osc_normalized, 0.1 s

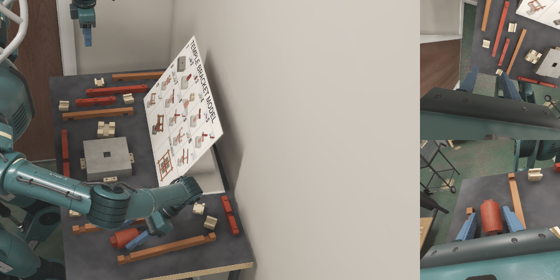R 369 -296 877, -79 -13 -60, -16 99 0, 57. L 336 317 1072, 0 0 -100, 0 -100 0, 50. Base. Camera 233 -1152 2200, 24 64 -73, 96 -24 11

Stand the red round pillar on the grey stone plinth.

[0.000, 0.004, -0.025, 0.000, 0.000, 0.000, -0.04, 0.000, 0.000, 0.000, 0.000, 0.000, 0.000, 0.10, 0.000, 0.000, 0.000]
